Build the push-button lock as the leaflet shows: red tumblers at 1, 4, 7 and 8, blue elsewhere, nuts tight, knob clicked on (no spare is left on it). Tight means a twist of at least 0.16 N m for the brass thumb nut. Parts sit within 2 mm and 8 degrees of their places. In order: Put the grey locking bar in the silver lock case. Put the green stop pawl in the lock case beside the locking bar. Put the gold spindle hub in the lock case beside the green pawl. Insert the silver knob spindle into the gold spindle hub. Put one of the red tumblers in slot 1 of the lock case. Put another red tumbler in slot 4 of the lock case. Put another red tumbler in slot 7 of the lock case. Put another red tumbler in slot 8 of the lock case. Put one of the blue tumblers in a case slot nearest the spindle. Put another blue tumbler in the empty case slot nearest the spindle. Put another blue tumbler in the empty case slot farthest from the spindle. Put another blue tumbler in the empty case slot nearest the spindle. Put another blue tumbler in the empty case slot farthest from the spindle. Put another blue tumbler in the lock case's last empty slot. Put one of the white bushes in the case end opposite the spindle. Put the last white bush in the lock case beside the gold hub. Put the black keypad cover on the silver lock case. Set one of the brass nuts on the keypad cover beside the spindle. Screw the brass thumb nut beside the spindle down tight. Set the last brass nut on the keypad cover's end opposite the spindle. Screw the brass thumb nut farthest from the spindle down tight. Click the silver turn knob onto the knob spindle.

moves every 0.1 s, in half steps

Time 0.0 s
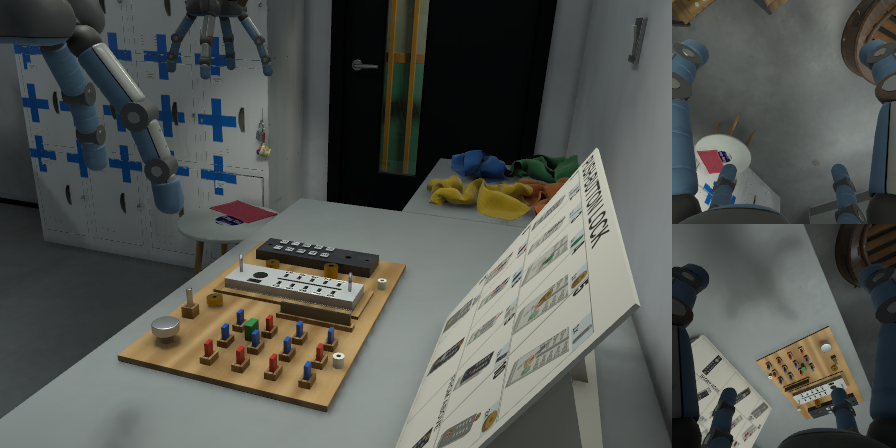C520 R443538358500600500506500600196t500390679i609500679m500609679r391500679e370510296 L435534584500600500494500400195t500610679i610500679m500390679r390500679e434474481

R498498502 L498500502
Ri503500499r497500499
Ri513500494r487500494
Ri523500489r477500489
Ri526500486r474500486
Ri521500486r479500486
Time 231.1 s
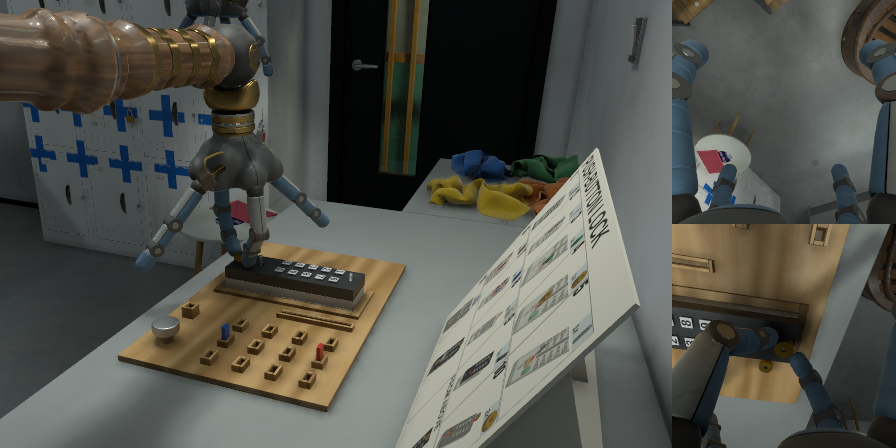C520 R468589450503600502443500582026t500477678i645500659m500523679r354500658e423512354 L435534584500600500494500400195t500610679i610500679m500390679r390500679e434474481

hold
Rt500504501m500494500
hold
Rt500504500m500494499
Rt500503498m499493496
R498502500t500510494i498500502m499483490r504500504
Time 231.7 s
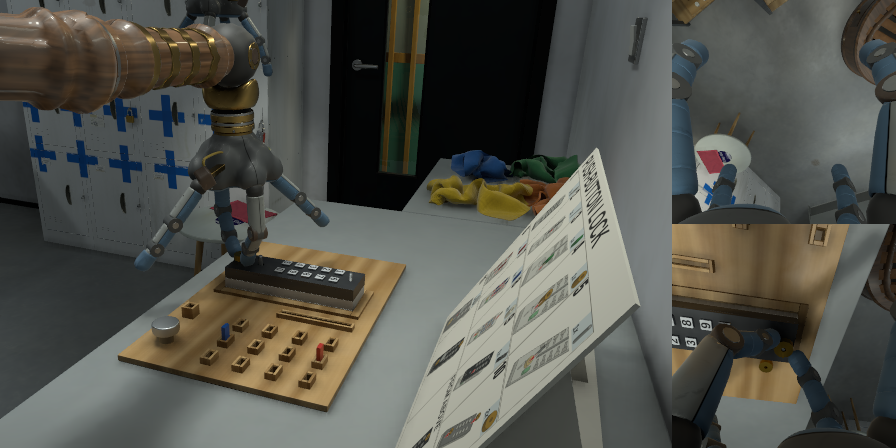C520 R468589450503600502443500582020t500480679i645500659m501520680r354500658e423512354 L435534584500600500494500400195t500610679i610500679m500390679r390500679e434474481

Rt500517490i494500505m499474483r507500506
Rt500518489i491500508m498471481r508500506
Ri491500507r508500506
Ri492500506r508500506
Ri494500504r508500505
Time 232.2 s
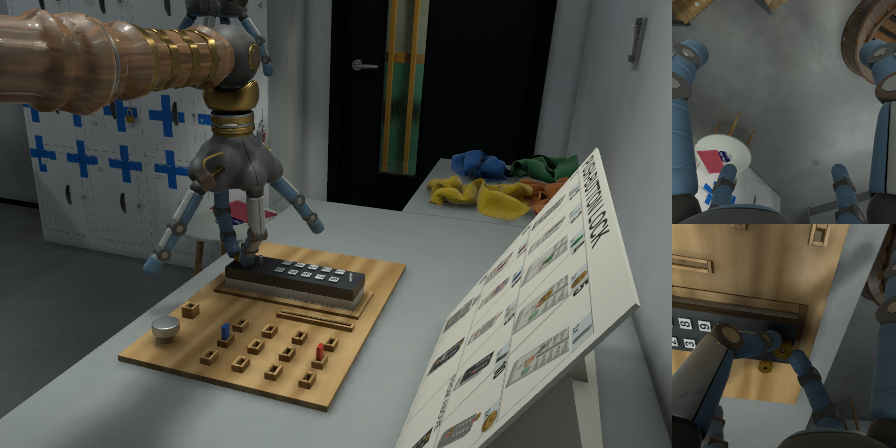C520 R467589450502600502443500582017t500482678i632500669m503519679r365500666e423513354 L435534584500600500494500400195t500610679i610500679m500390679r390500679e434474481

R498500500r508500505
Ri500501500m496472482r508500505
Ri502500498r508500505
Rr509500505
hold
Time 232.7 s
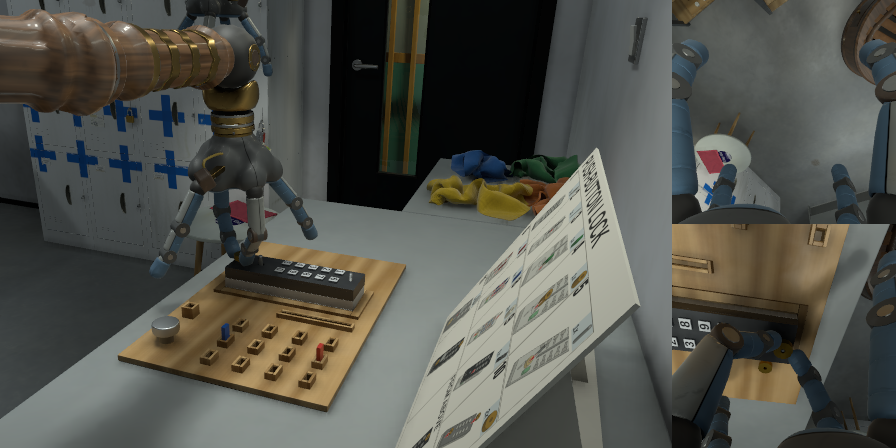C520 R467589450502600502443500582017t500482678i625500674m503519679r378500674e423513354 L435534584500600500494500400195t500610679i610500679m500390679r390500679e434474481

R500500500500508498500
R500500500500520498500r504500501
R498500500500530500500
R498500500500532500500
R498500500498532500500i506500496m492472482r501500501
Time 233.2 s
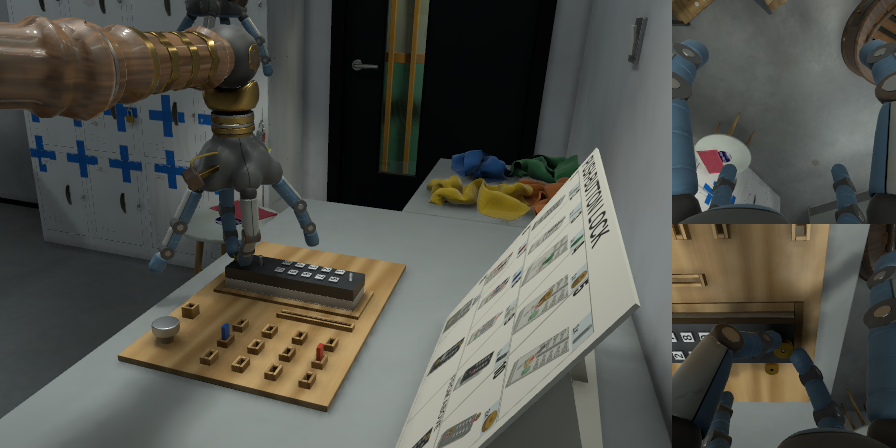C520 R468589450503600502460499591017t500482677i623500675m506518679r384500676e422515354 L435534584500600500494500400195t500610679i610500679m500390679r390500679e434474481

R498500500498532498500e502504509
R498500502500526498500m488472482
hold
Rt501516490m484473482
Rt501516490
Rt501516490m483473482
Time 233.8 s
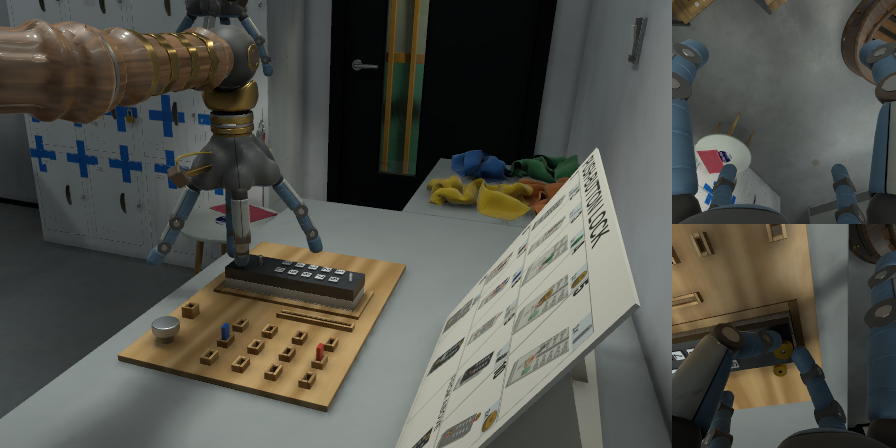C520 R467589450503600501476499597016t500483677i624500674m508518678r385500677e422515354 L435534584500600500494500400195t500610679i610500679m500390679r390500679e434474481

R500500500498510500500t502516491
R500500500498522500500t502516491m483473482
R500500502500530498500t502516491m481473482
R500500502500532498500t502516490
R502500500500534498500t503516490m480473482e502504509
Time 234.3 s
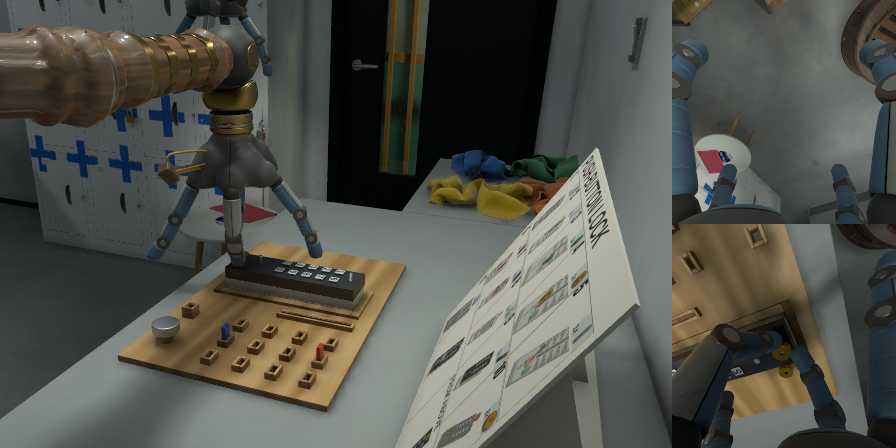C520 R466589450502600500494500600012t500484677i624500674m508515677r385500677e422517355 L435534584500600500494500400195t500610679i610500679m500390679r390500679e434474481

R506500501499534496500t503515491m481476483
R510498500499526496500t503515491m481477484
Rt503515492m480478485
R508498499500504498500t503514492
Rt503514492m482480486
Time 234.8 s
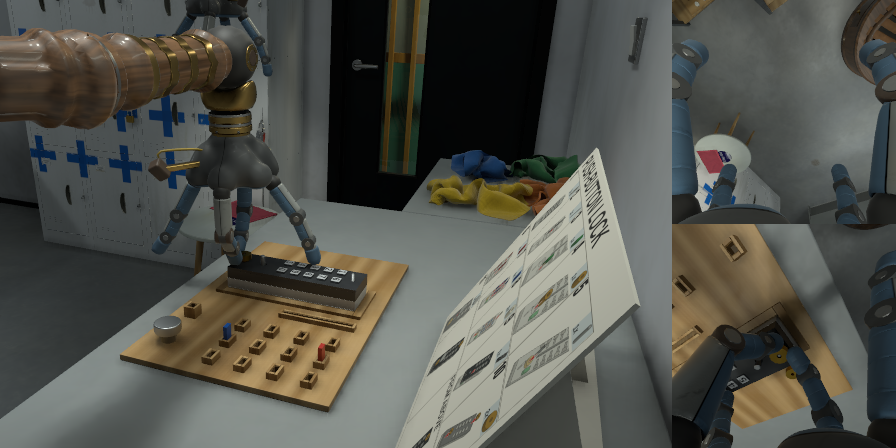C520 R466590450503600499512500599008t500485676i624500674m505513676r385500677e422517356 L435534584500600500494500400195t500610679i610500679m500390679r390500679e434474481

Rt503514491
Rt503514491
Rt502507496i503500498m494489494
Rt500500501i501500500m501500500
Rt500499500m500501500
Rt500498500m498501500
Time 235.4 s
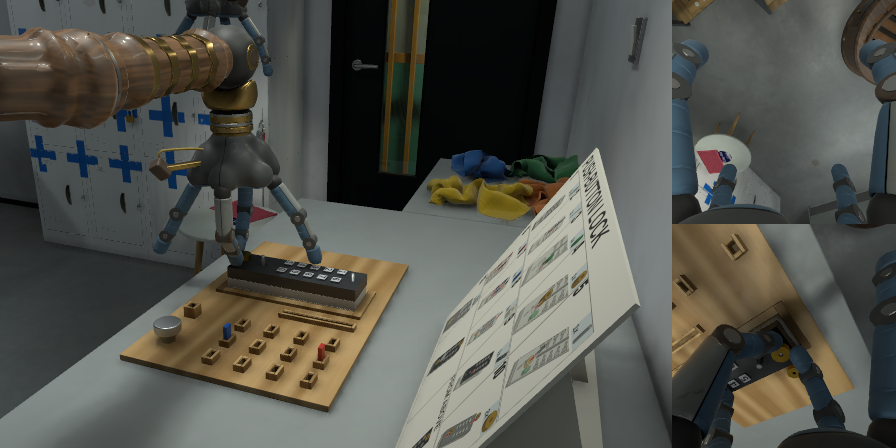C520 R467589450503600499512500599011t500484677i624500674m508515677r385500677e422517355 L435534584500600500494500400195t500610679i610500679m500390679r390500679e434474481

Rt500498499m497502499
R502498498t500497500m496503500r498500499
Rt500497500i503500498m495504500r494500497
Rm496503500
Ri502500499m497502500
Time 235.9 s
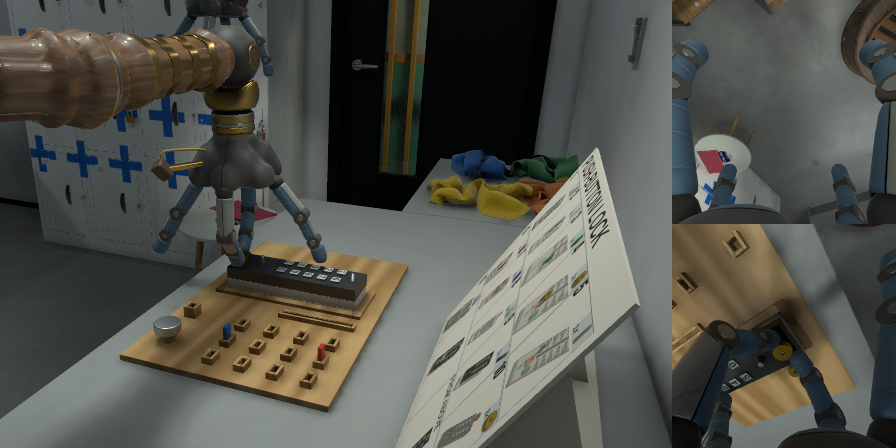C520 R468589450503600499512500599020t500480677i627500672m504520677r380500675e422517355 L435534584500600500494500400195t500610679i610500679m500390679r390500679e434474481

hold
R498496500t500501500
R498492500i501500500
R498486500
R498480500t500501500m501499500
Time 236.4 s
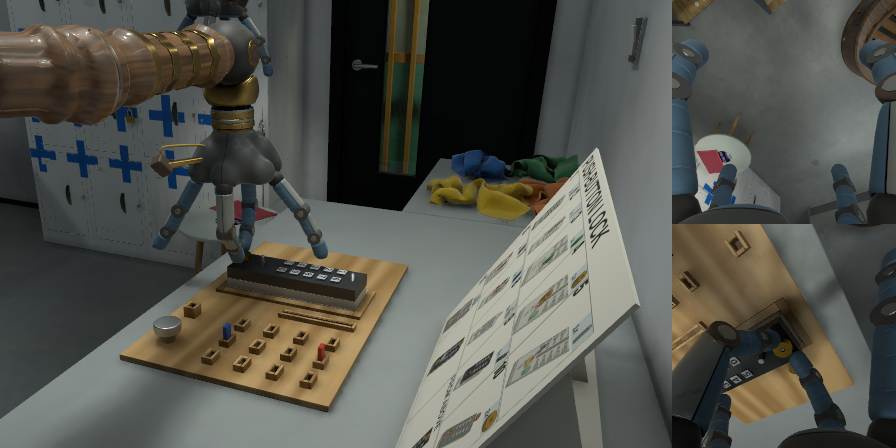C520 R468587450503600500512500599020t500481677i627500672m502520677r379500675e422517355 L435534584500600500494500400195t500610679i610500679m500390679r390500679e434474481

R496482499t500499501i507500495m500500501r491500495
R496490499t500498501i512500492m499501501r484500490
Rt500497501i509500493m498502501r484500489
Rt500498501i512500490m498502501r486500490
Rt500498501i510500492r490500492
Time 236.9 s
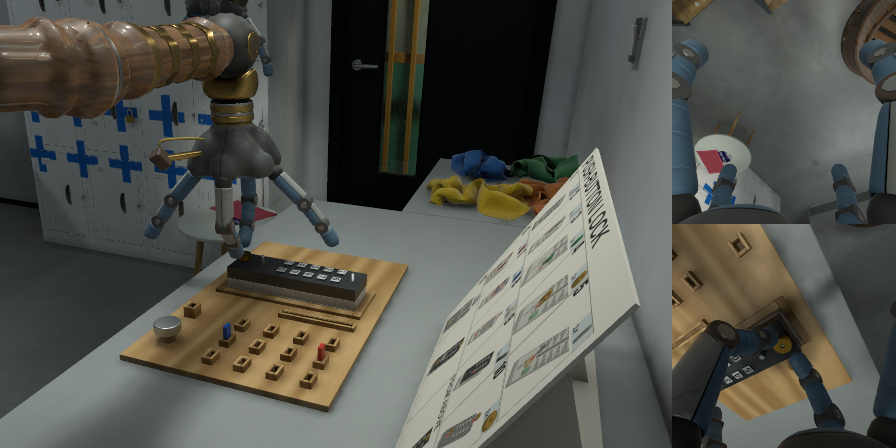C520 R467586450503600499512500599024t500478678i640500663m501522678r360500662e422516355 L435534584500600500494500400195t500610679i610500679m500390679r390500679e434474481

R500498500500488500500i508500493r493500495
R504498501500466500500r496500497
R506498499500444500500e504484501
R502500498500428500500i505500496
R498498500500428500500i505500496
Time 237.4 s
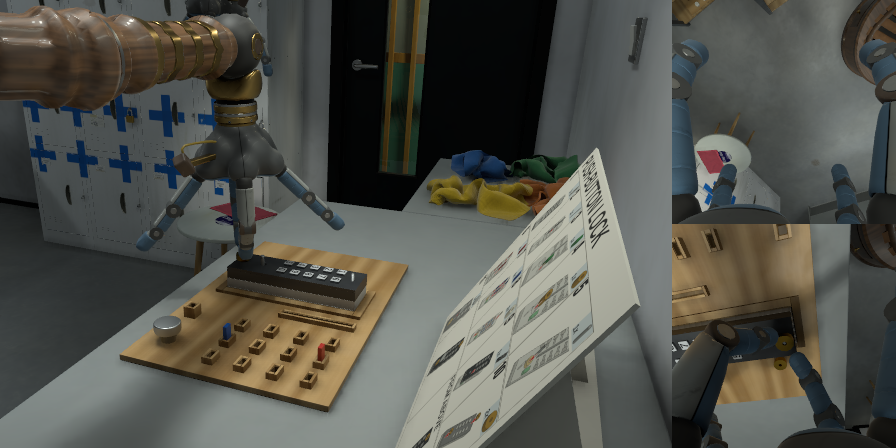C520 R469586450503600501467500594026t500477679i643500661m501522679r354500658e423513355 L435534584500600500494500400195t500610679i610500679m500390679r390500679e434474481

R498498500500438498500e502488498
R498502498502456498500
R498510498502480500500
R496514499
R498514500
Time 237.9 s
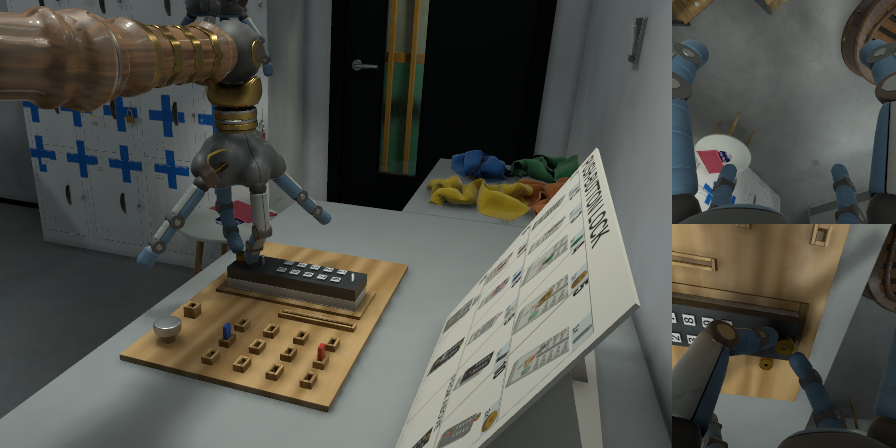C520 R469588450503600502443500582026t500477679i646500658m501522679r354500658e423512354 L435534584500600500494500400195t500610679i610500679m500390679r390500679e434474481

R498508500
R498502500
hold
hold
Rt500504500m499496500
hold
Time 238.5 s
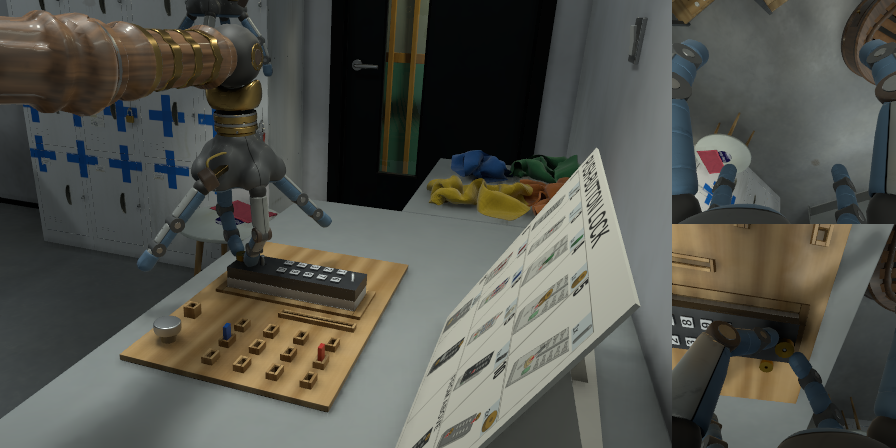C520 R469589450503600502443500582022t500479679i646500658m500521679r354500658e423513354 L435534584500600500494500400195t500610679i610500679m500390679r390500679e434474481

Rt500504500m500495500
Rt500500501m500499500
Rt500506496i498500501m500490494r501500501
Rt500513492i495500504m500480488r505500504
Rt500518489i492500506m500473483r509500507
Ri492500506m500475484r508500506
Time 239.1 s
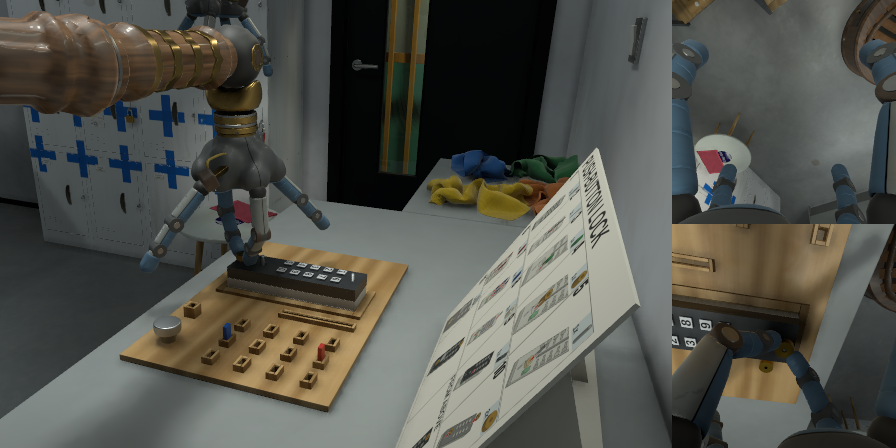C520 R469589450503600502443500582016t500482678i641500661m500518678r360500662e423513354 L435534584500600500494500400195t500610679i610500679m500390679r390500679e434474481

Ri492500506m501475484r508500506
Ri492500505r508500506
R498500500i492500505r508500505
Ri492500505r508500505
Ri492500505r508500505
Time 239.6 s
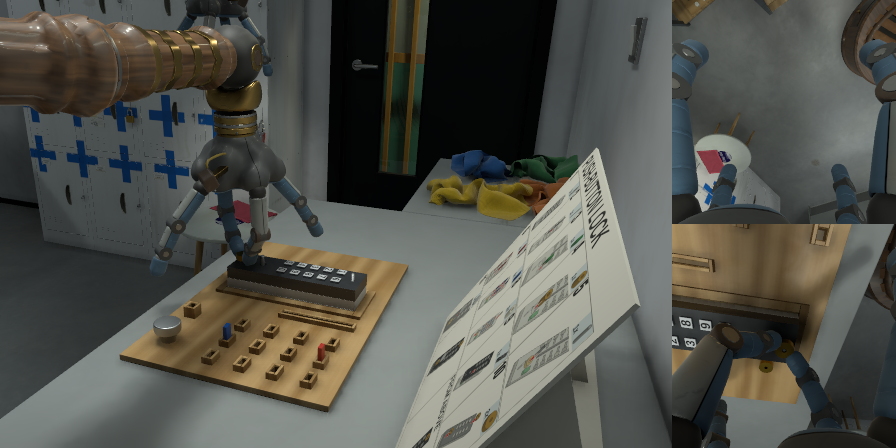C520 R469589450503600502444500583016t500482677i629500670m499518678r372500671e423513354 L435534584500600500494500400195t500610679i610500679m500390679r390500679e434474481

Ri492500504r508500505
Ri492500504r507500504
Ri493500504r504500502
hold
R498500500500508500500i496500502r502500500
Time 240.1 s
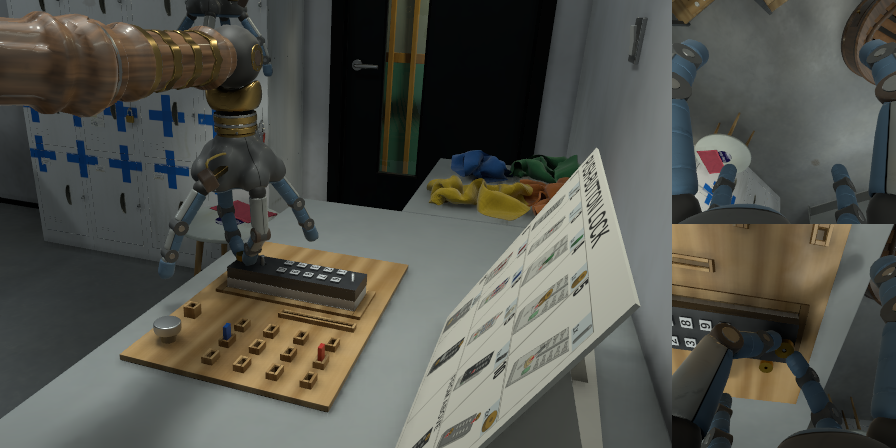C520 R469589450503600502444500583016t500482677i618500676m499518678r380500676e423513354 L435534584500600500494500400195t500610679i610500679m500390679r390500679e434474481

R498500500500520500500
R498500500500528500500r503500501
R498500500500530500500
R496500499500532500500e501502504
R496500499500532500500
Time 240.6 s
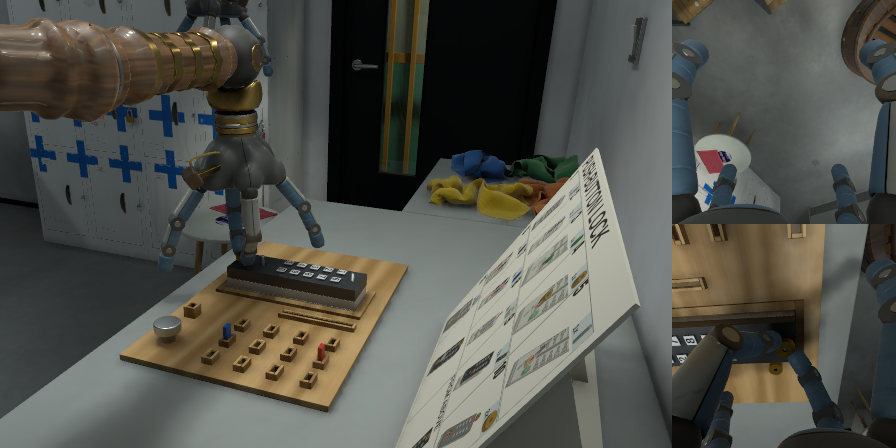C520 R469589450503600501466500594015t500483677i615500677m503517678r384500677e423514355 L435534584500600500494500400195t500610679i610500679m500390679r390500679e434474481

R496500499500524500500m495476485
hold
hold
Rm492476485
hold
R496500499500508500500
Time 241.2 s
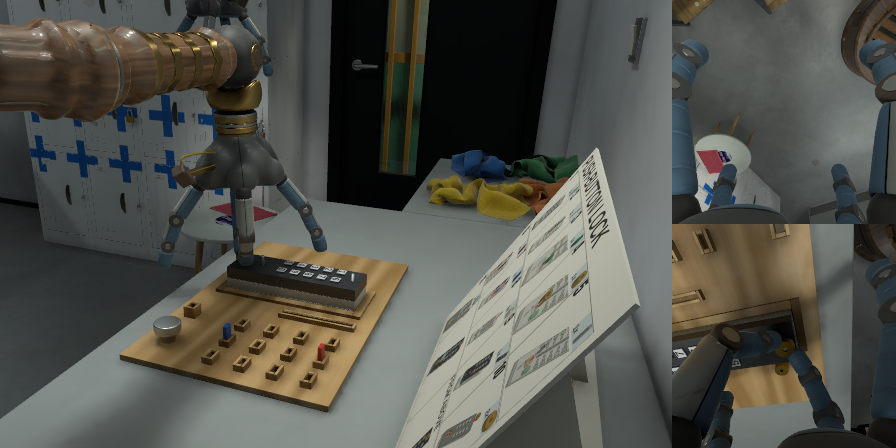C520 R469589450504600501476500597015t500483677i615500677m504517677r384500677e423515355 L435534584500600500494500400195t500610679i610500679m500390679r390500679e434474481

R496500499500520500500
R496500499500530500500
R496500499500532500500t501516491m491476485
R496500499500532500500
R496500499500532500500
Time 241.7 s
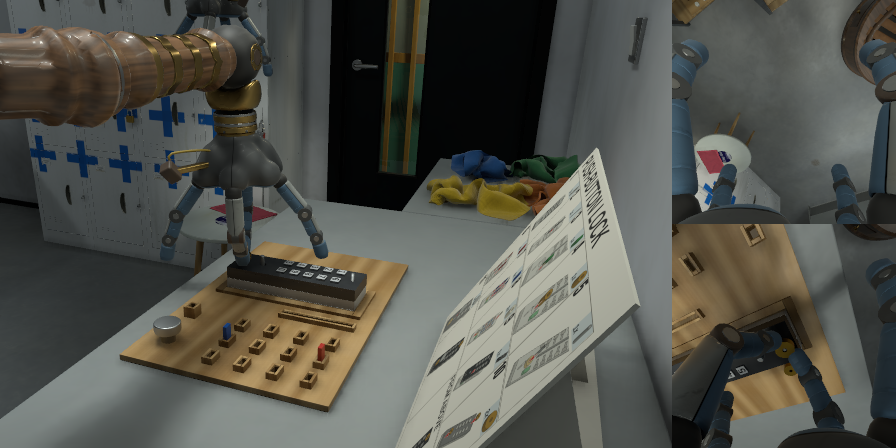C520 R469589450504600500501500600015t500483677i615500677m504517677r384500677e422517356 L435534584500600500494500400195t500610679i610500679m500390679r390500679e434474481

R498500500500526500500t501516490m490476484e501506506
Rt501516490
Rt501516490m488476485
R496500499502502500500t502516490
Rt502516490
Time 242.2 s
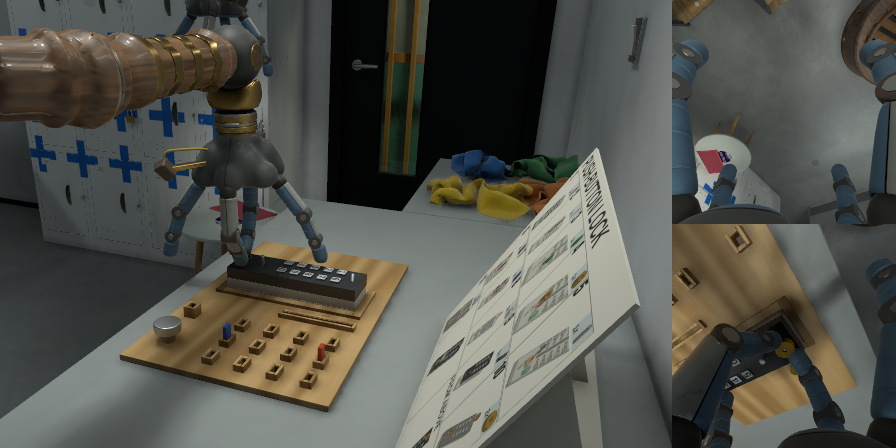C520 R469589450503600499512500599015t500483677i615500677m505517677r384500677e422518356 L435534584500600500494500400195t500610679i610500679m500390679r390500679e434474481

R498500500500508500500t502516490
R498500500500522500500t502516490
R498500500500530500500t502516490m488476484
R498500500500532500500t502516490e501506506
R498500500500534500500t502516490m487476484
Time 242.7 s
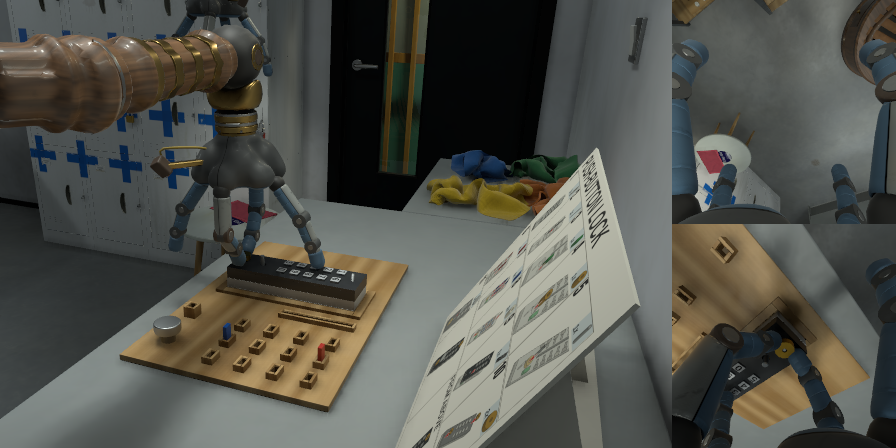C520 R469589450503600499530500595015t500483677i615500677m504517677r384500677e422519356 L435534584500600500494500400195t500610679i610500679m500390679r390500679e434474481

R498500500500534500500t502516490
R498500500500526500500t502516490
Rt502516490m486476484
Rt503516490
R498500500500502498500t503516490
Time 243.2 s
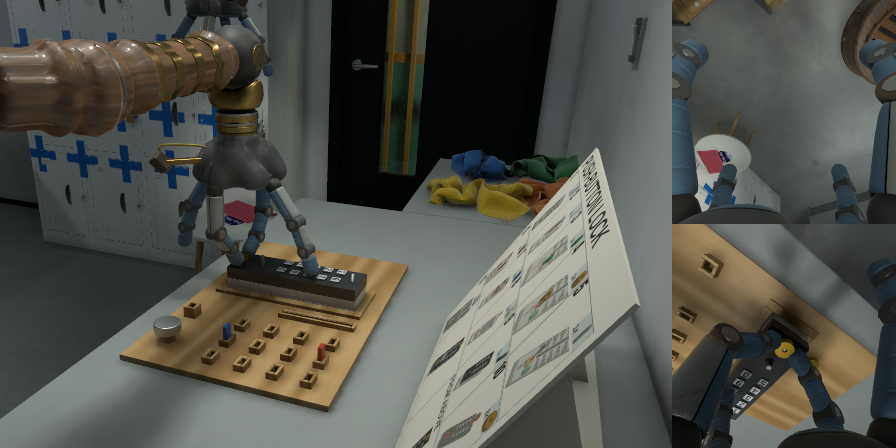C520 R469589450502600498546500589015t500482677i615500677m504517677r384500677e422520357 L435534584500600500494500400195t500610679i610500679m500390679r390500679e434474481

Rt503516490
Rt503516490m485476484
R498500500500508500500t503516490
R498500500500522500500t503516490
R498500500500530500500t503516490e501504506
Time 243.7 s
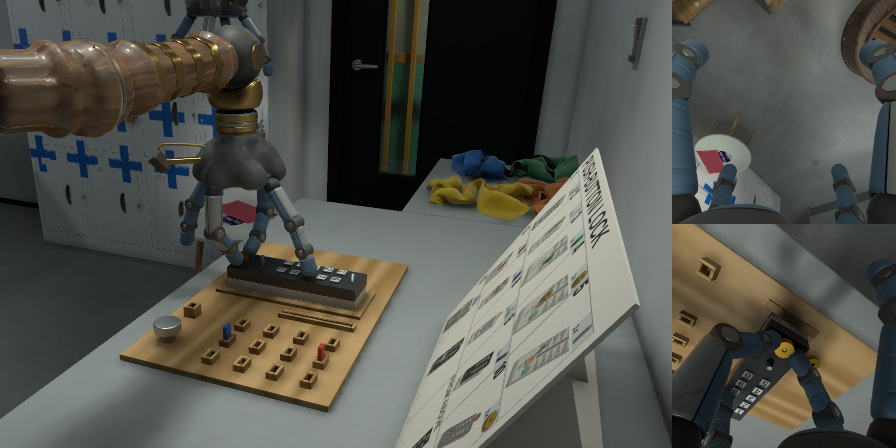C520 R469589450503600498552500585015t500482677i615500677m503517677r384500677e422521357 L435534584500600500494500400195t500610679i610500679m500390679r390500679e434474481

R498500500500534500500t503517490
R498500500500534500500t503517490m485476484
R498500500500534500500t503517490
R498500500500526500500t503517490m484476484
Rt503517490
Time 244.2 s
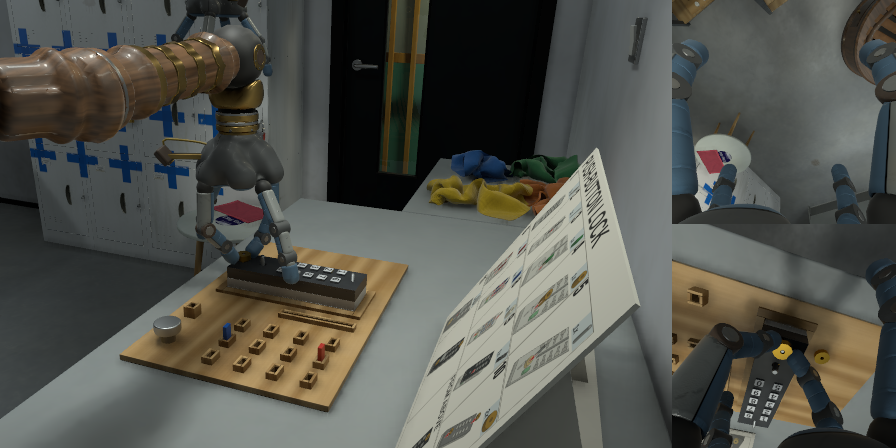C520 R468589451501600497574501567015t500483677i615500677m500517677r384500677e422523359 L435534584500600500494500400195t500610679i610500679m500390679r390500679e434474481

R505498495500504498500t503516490m488477485
R505498493t503516490m490478486
Rt504516490
Rt502508496m497489494
Rt500499500m500499500
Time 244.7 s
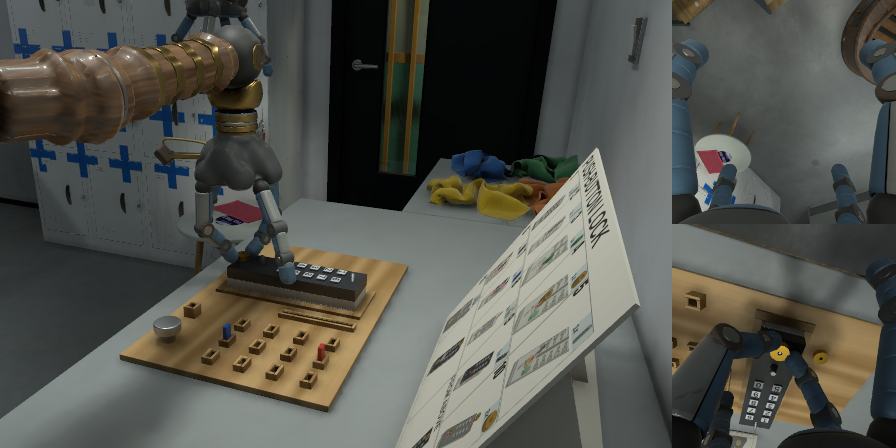C520 R468589451502600498575500566014t500483677i615500677m499516677r384500677e421523359 L435534584500600500494500400195t500610679i610500679m500390679r390500679e434474481

Rm499501500
Rt500499500m498501500
Rt500499499m497501499
hold
Rm497500499
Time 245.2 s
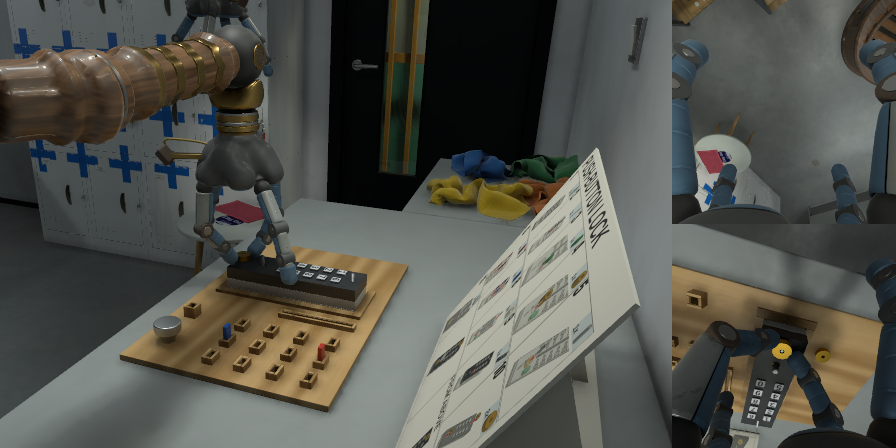C520 R468589450502600498575500566020t500479677i615500677m500519677r384500677e421523358 L435534584500600500494500400195t500610679i610500679m500390679r390500679e434474481

Rm497500500
R498496498t500501500
R498492498
R498486498
R498478500
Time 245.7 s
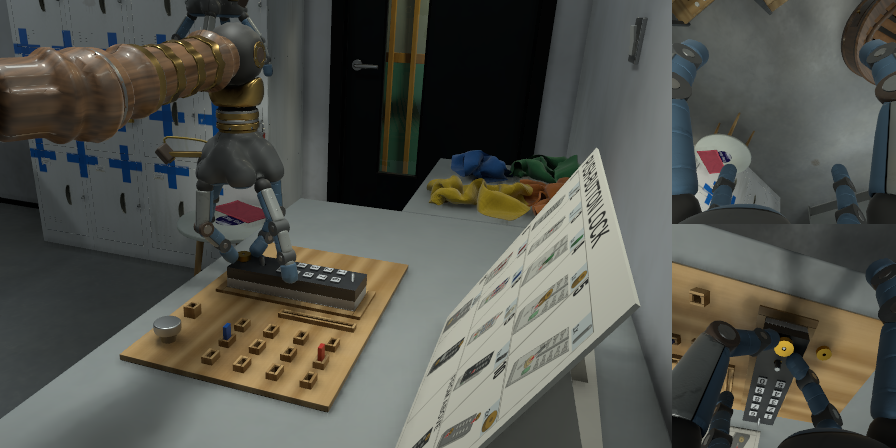C520 R469588450502600498575500566020t500480677i615500677m497519677r384500677e422522358 L435534584500600500494500400195t500610679i610500679m500390679r390500679e434474481

R498480500i504500498m501500500r496500498
Rt500499501i515500492m502502501r484500492
Rt500498501i517500491m502503501r483500491
Rt500498501i521500487r484500490
Rt500498501i516500488m501502501r487500491
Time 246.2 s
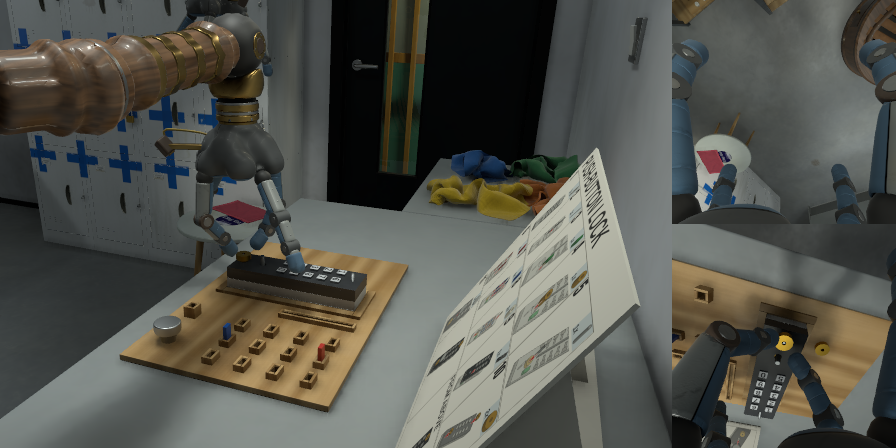C520 R469586450502600498575500566024t500478678i633500667m499522678r367500668e422521358 L435534584500600500494500400195t500610679i610500679m500390679r390500679e434474481

R498498500500488500500i512500491r488500491
R498498500500464500500r491500493e504484499
R498498500500440500500i503500497
R498498500500424500500r498500498
R498498498500416500500i501500499e501482492
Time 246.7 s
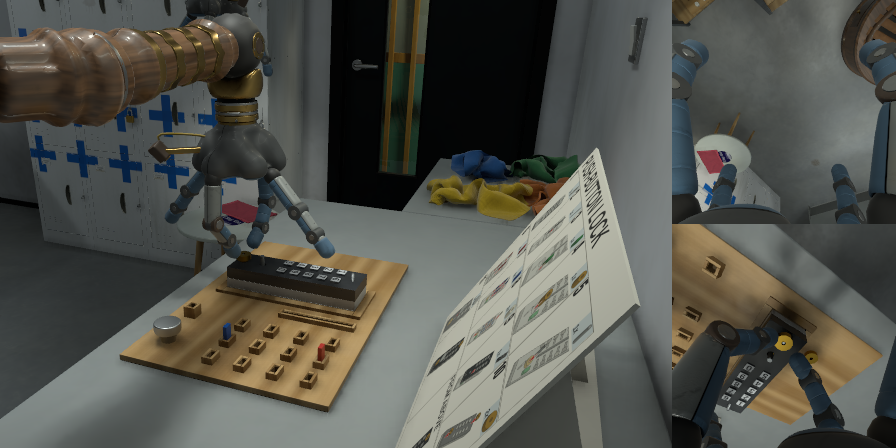C520 R469586450503600498542500591026t500477679i645500658m500522679r355500658e422518357 L435534584500600500494500400195t500610679i610500679m500390679r390500679e434474481

R496498497500412500500
R496498497500412500500e501482492
R498498498502412500500
R498498498502420500500e501482492
R498500500500432498500
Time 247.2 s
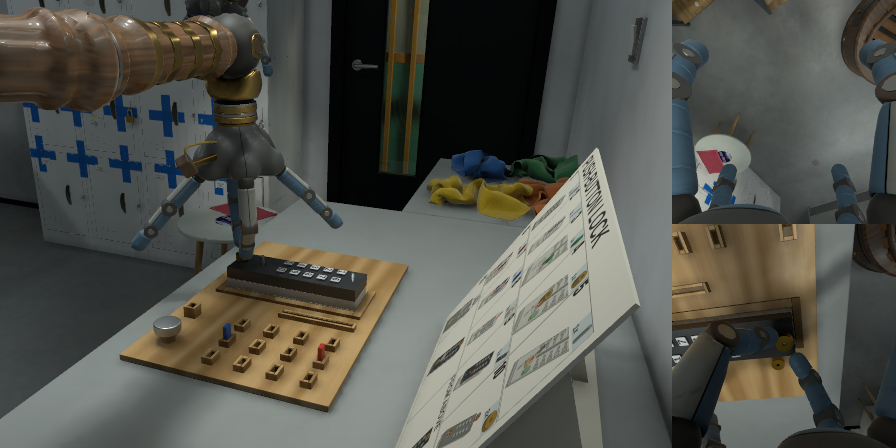C520 R468586450503600501462500593026t500477679i646500657m500522679r354500658e423513354 L435534584500600500494500400195t500610679i610500679m500390679r390500679e434474481

R500502500500454498500
R498510500500480500500
R496514499
R496514499
R498508500
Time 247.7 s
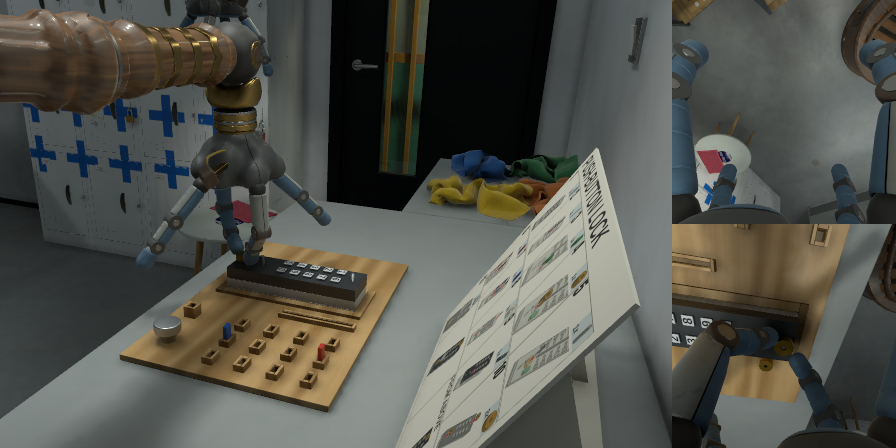C520 R468589450503600502443500582026t500477679i646500657m500522679r354500658e423513354 L435534584500600500494500400195t500610679i610500679m500390679r390500679e434474481

hold
R498500500
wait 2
Rt500504500m500495500
hold
Rt500505500m500500499
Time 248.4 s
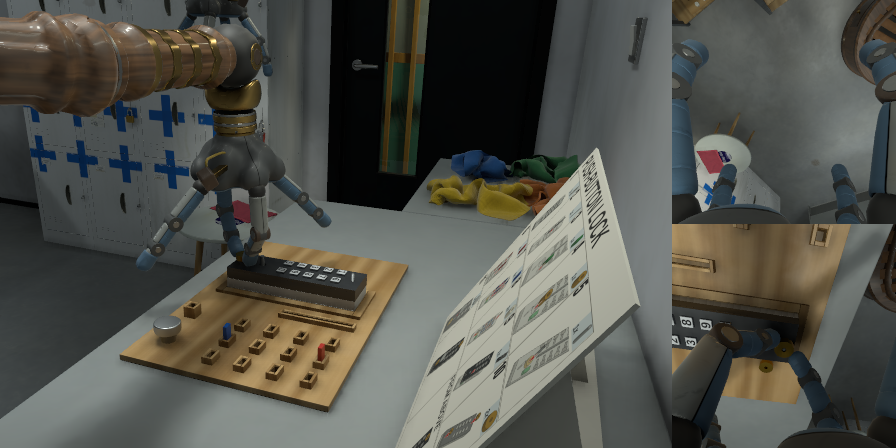C520 R468589450503600502444500583022t500480679i646500657m500521680r354500658e423513354 L435534584500600500494500400195t500610679i610500679m500390679r390500679e434474481

Rt500502499i499500501m500493497
Rt500509495i495500505m499483491r505500504
Rt500515490i493500506m499474485r507500506
R498500500i492500506m500477486r508500506
Rt500509495i490500508m501486492r508500506
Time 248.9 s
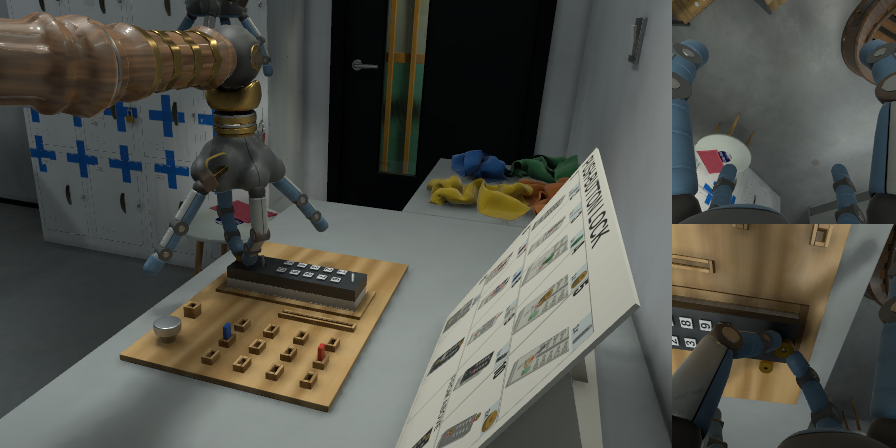C520 R468589450503600502444500583016t500482678i635500667m500518678r362500664e423513354 L435534584500600500494500400195t500610679i610500679m500390679r390500679e434474481

Rt500507496i493500505m501488494r508500506
R500500500t500509495m501486492r508500505
Rt500511494i498500501m501483490r508500505
Rt500513492i497500502m500480488r508500505
Rt500515491i496500502m500477486r508500505
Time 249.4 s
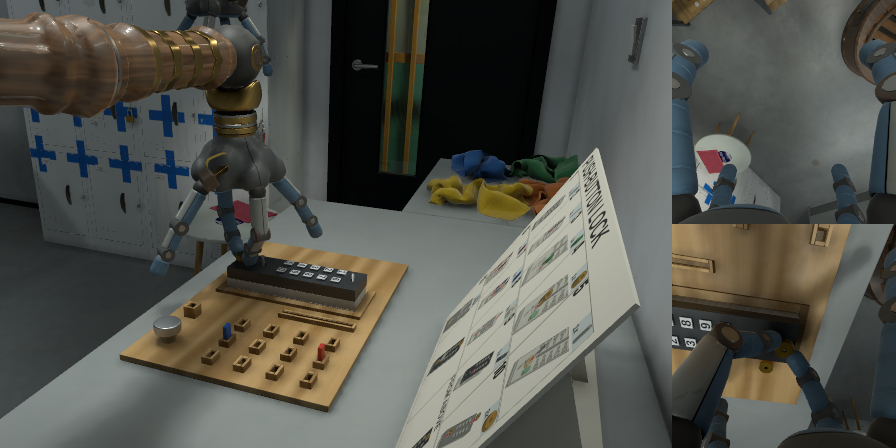C520 R469589450503600502444500583016t500482677i629500671m500518678r374500672e423513354 L435534584500600500494500400195t500610679i610500679m500390679r390500679e434474481

R498500500t500517490i496500502m500475484r509500505
Rr507500504
R498500500500506500500i496500502r505500502
R498500500500520500500i495500503r503500501
R498500500500528500500
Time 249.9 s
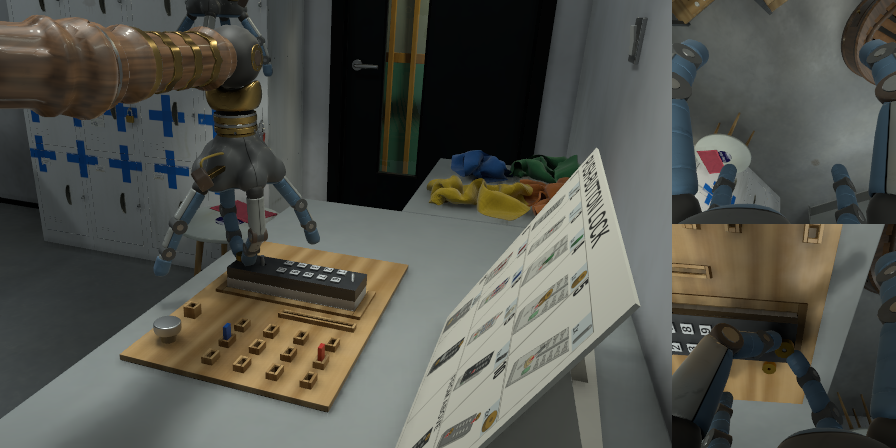C520 R469589450503600502452500588015t500483677i622500675m501517678r383500676e422514354 L435534584500600500494500400195t500610679i610500679m500390679r390500679e434474481

R498500500500530500500t500516491i496500502r502500501
R498500500500532500500i499500500e501506506
R496500499500532500500
R496500499500524500500i499500500m495476485
Rt500515491i497500501m493476485
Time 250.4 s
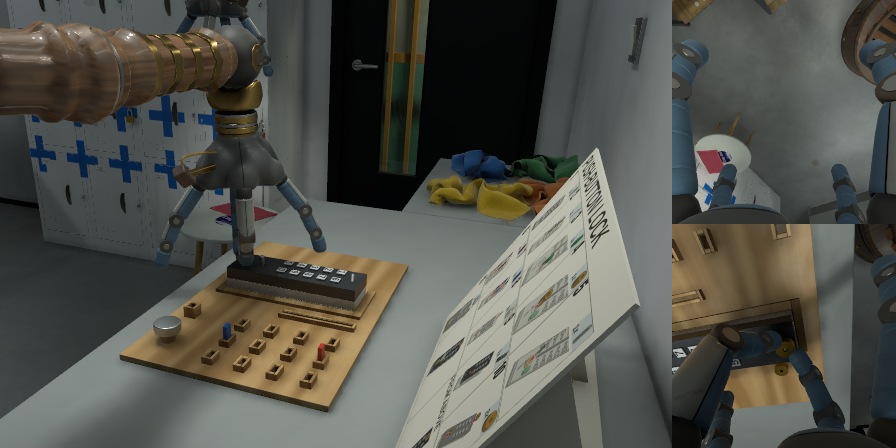C520 R469589450503600501476500597015t500483677i619500676m505517677r385500677e422516355 L435534584500600500494500400195t500610679i610500679m500390679r390500679e434474481

hold
hold
R496500499500514500500
R496500499500526500500i499500501m491476485
R496500499500530500500
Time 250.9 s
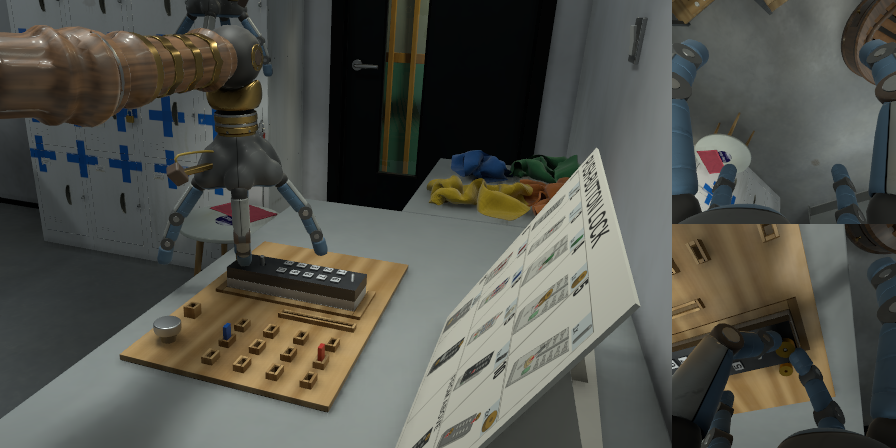C520 R469589450503600500488500599015t500483677i617500677m506517677r385500677e422517355 L435534584500600500494500400195t500610679i610500679m500390679r390500679e434474481

R496500499500532500500e499508504
R496500499502532500500t501515491i499500500m489476485
R496500499502528500500
R496500501500518500500t501515491m486476485
R496500501t502515491m485476484
